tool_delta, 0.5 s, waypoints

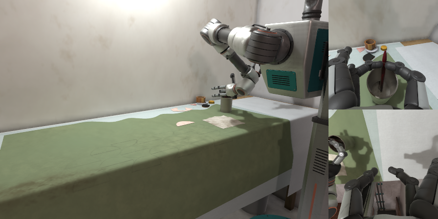R 588 146 1478, 0 100 0, 85 0 53, 23, tips 0 -22 145, 23 103 129, 0 19 147, -23 103 129. L 388 257 1447, -20 27 94, 98 0 20, 3, tips 0 13 129, 23 -78 145, 0 -8 131, -23 -78 145. Base. Camera 382, 0 25 97, 100 -1 0

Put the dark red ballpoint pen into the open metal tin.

R500500500500501500500t500501499i500499500m500500500r500499500 L489500501500499500497t500495498i500500500m500509494r500500500 B499500500
